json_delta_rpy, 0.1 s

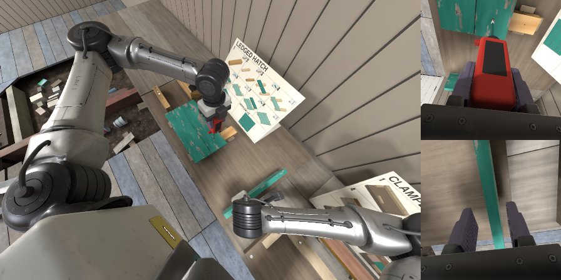R 279 -74 151, 29 -7 -96, -26 -96 0, 42. L 414 197 266, -4 -13 -99, 96 -26 -1, 42. Base. Head 41 68. Camera 204 38 714, 28 25 -93, 66 -75 0

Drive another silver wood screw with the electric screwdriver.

{"left": {"position": {"x": -0.6, "y": 0.0, "z": -0.9}, "grip": 0.33}}
